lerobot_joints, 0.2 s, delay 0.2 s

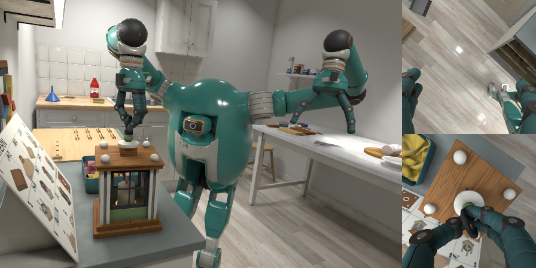R joints 134 36 -101 62 -53 89 148, 545 -31 288, 1 1 -100, 16 99 1, 0, tips 0 -5 142, 12 4 144, -12 14 148. L joints 116 124 -69 117 -67 99 -67, 324 453 338, 30 0 -95, 0 -100 0, 126, tips 0 75 145, 12 -74 147, -12 -74 147. Torso joints 457. Base. Camera 1147 418 451, -91 -36 -23, -39 92 10
{"right_j1.pos": 134.0, "right_j2.pos": 36.0, "right_j3.pos": -100.9, "right_j4.pos": 61.8, "right_j5.pos": -53.3, "right_j6.pos": 89.3, "right_j7.pos": 147.7, "right_grip.pos": 0, "right_thumb_x.pos": 0.0, "right_thumb_y.pos": -4.6, "right_thumb_z.pos": 141.8, "right_index_x.pos": 11.5, "right_index_y.pos": 4.1, "right_index_z.pos": 144.4, "right_middle_x.pos": -11.5, "right_middle_y.pos": 14.5, "right_middle_z.pos": 147.5, "left_j1.pos": 116.3, "left_j2.pos": 124.2, "left_j3.pos": -68.8, "left_j4.pos": 116.8, "left_j5.pos": -66.8, "left_j6.pos": 99.0, "left_j7.pos": -67.0, "left_grip.pos": 100, "left_thumb_x.pos": 0.0, "left_thumb_y.pos": 75.1, "left_thumb_z.pos": 145.4, "left_index_x.pos": 11.5, "left_index_y.pos": -74.1, "left_index_z.pos": 146.5, "left_middle_x.pos": -11.5, "left_middle_y.pos": -74.1, "left_middle_z.pos": 146.5, "t1.pos": 457.4, "forward.pos": 0.0, "left.pos": 0.0, "turn_left.pos": 0.0}

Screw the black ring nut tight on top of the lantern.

{"right_j1.pos": 133.9, "right_j2.pos": 36.0, "right_j3.pos": -100.4, "right_j4.pos": 61.8, "right_j5.pos": -53.9, "right_j6.pos": 89.7, "right_j7.pos": 144.5, "right_grip.pos": 0, "right_thumb_x.pos": 0.0, "right_thumb_y.pos": 10.0, "right_thumb_z.pos": 133.6, "right_index_x.pos": 11.5, "right_index_y.pos": -6.6, "right_index_z.pos": 139.2, "right_middle_x.pos": -11.5, "right_middle_y.pos": -7.7, "right_middle_z.pos": 137.5, "left_j1.pos": 116.3, "left_j2.pos": 124.2, "left_j3.pos": -68.7, "left_j4.pos": 116.8, "left_j5.pos": -66.8, "left_j6.pos": 99.0, "left_j7.pos": -66.9, "left_grip.pos": 100, "left_thumb_x.pos": 0.0, "left_thumb_y.pos": 75.1, "left_thumb_z.pos": 145.4, "left_index_x.pos": 11.5, "left_index_y.pos": -74.1, "left_index_z.pos": 146.5, "left_middle_x.pos": -11.5, "left_middle_y.pos": -74.1, "left_middle_z.pos": 146.5, "t1.pos": 457.2, "forward.pos": 0.0, "left.pos": 0.0, "turn_left.pos": 0.0}
